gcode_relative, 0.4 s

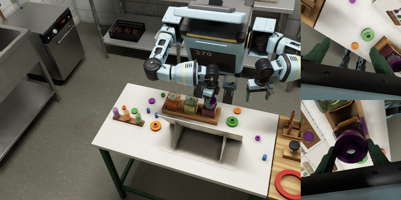R 342 52 150, 0 0 -100, -99 14 0, 66. L 340 290 241, 0 0 -100, 38 -92 0, 87. Base. Camera 1428 274 1410, -59 -32 -74, -37 92 -11

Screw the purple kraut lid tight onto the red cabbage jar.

T1 G91 G1 X0.0 Y0.5 Z-10.1 A0.0 B0.0 C0.0 S59.5
